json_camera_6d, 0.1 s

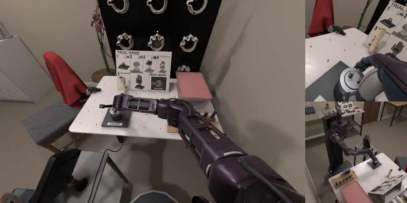R -225 57 690, -33 69 65, -12 -71 69, 51, tips 13 8 104, 20 72 106, 5 72 105, -8 35 47, -18 36 43. Base. Head -14 46. Camera 612, 0 -70 -72
{"arm": {"position": [-0.225, 0.057, 0.690], "rotation": [-0.937, -0.146, -0.319, -0.124, -0.712, 0.691], "gripper": 0.051, "thumb": [0.013, 0.008, 0.104], "index": [0.020, 0.072, 0.106], "middle": [0.005, 0.072, 0.105], "ring": [-0.008, 0.035, 0.047], "little": [-0.018, 0.036, 0.043]}, "base": [0.000, 0.000, 0.000], "head": [-0.239, 0.800]}

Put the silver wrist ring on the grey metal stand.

{"arm": {"position": [-0.225, 0.058, 0.691], "rotation": [-0.937, -0.147, -0.317, -0.123, -0.711, 0.692], "gripper": 0.037, "thumb": [0.013, 0.010, 0.104], "index": [0.020, 0.072, 0.106], "middle": [0.005, 0.072, 0.105], "ring": [-0.008, 0.035, 0.047], "little": [-0.018, 0.036, 0.042]}, "base": [0.000, 0.000, 0.000], "head": [-0.238, 0.800]}
